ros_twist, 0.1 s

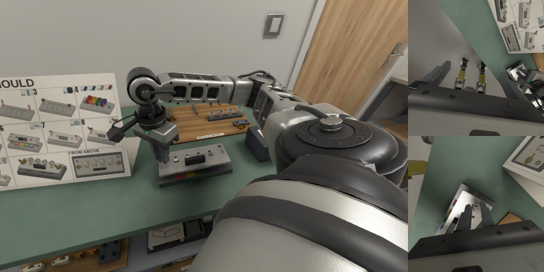R 370 -242 73, 0 0 -100, 100 10 0, 21. L 434 41 305, 0 0 -100, 0 -100 0, 110. Base. Head -53 40. Camera 91 -68 406, 46 -62 -64, -80 -60 0

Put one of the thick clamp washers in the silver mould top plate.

right_twist: {linear: {x: 0.000, y: 0.000, z: -0.030}, angular: {x: 0.00, y: 0.00, z: 0.00}}
right_gripper: {position: 0.009}
left_twist: {linear: {x: 0.000, y: 0.000, z: 0.000}, angular: {x: 0.00, y: 0.00, z: 0.00}}
left_gripper: {position: 0.110}
cmd_vel: {linear: {x: 0.000, y: 0.000}, angular: {z: 0.00}}
head: {pan: 0.00, tilt: 0.00}
